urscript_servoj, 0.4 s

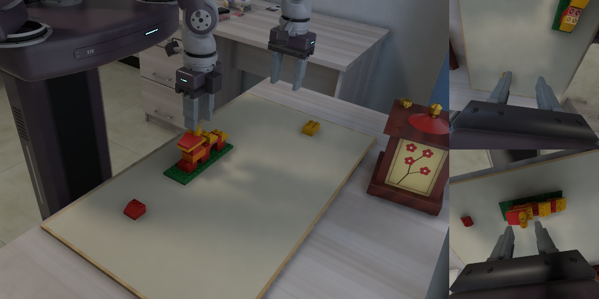R joints -40 25 37 100 0 18 39, 323 28 140, 0 0 -100, -1 100 0, 42. L joints 12 26 26 105 0 22 79, 406 259 174, 0 0 -100, -100 -1 0, 49. Torso joints 741. Base. Camera 791 -567 583, -46 69 -57, 81 58 5
servoj([-0.6894, 0.4356, 0.6540, 1.7400, 0.0028, 0.3116, 0.6744]) # right
rq_move(141) # right
servoj([0.2007, 0.4594, 0.4536, 1.8394, 0.0048, 0.3887, 1.3784]) # left
rq_move(122) # left
set_torso([0.741])
set_base([0.000, 0.000, 0.0000])

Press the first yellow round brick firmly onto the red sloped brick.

servoj([-0.6868, 0.3992, 0.6361, 1.7584, 0.0027, 0.3501, 0.6722]) # right
set_base([0.000, 0.000, -0.0005])
